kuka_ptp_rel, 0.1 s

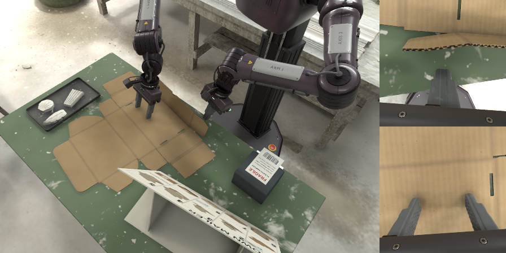R joints 75 22 -97 73 -61 -23 136, 589 -86 837, 31 1 -95, 3 -100 0, 62. L joints 72 42 -98 115 -63 -34 155, 423 100 859, 28 -11 -95, -1 -99 11, 0. Torso joints 770. Base. Camera 904 566 1690, -39 -45 -80, -78 62 3

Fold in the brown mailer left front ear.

R: PTP_REL {A1 -0.27, A2 -0.17, A3 -0.12, A4 -0.52, A5 0.39, A6 0.06, A7 -0.36}
R: GRIP(61.9)
L: PTP_REL {A1 0.18, A2 0.65, A3 0.45, A4 -1.93, A5 0.47, A6 2.13, A7 -2.26}
L: GRIP(0.1)
